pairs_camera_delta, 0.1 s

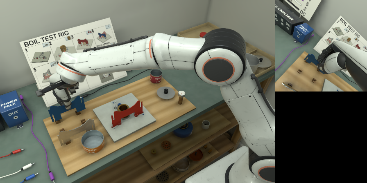R -286 50 932, 0 73 69, -60 -55 58, 0, tips 21 57 176, 33 76 177, 9 74 178, -14 57 87, -30 57 79. Base. Camera 1629, 0 -73 -68

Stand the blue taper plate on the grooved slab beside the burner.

position x=+26 y=-16 z=-7 rotation rx=-0.4 ry=-8.4 rz=-7.5 grip=+1 thumb thumb_x=+1 thumb_y=+13 thumb_z=-5 index index_x=-1 index_y=-5 index_z=-2 middle middle_x=-1 middle_y=-8 middle_z=-4 ring ring_x=+0 ring_y=+1 ring_z=-4 little little_x=+0 little_y=+1 little_z=-3 | base forward=+0 left=+0 turn_left=+0.0
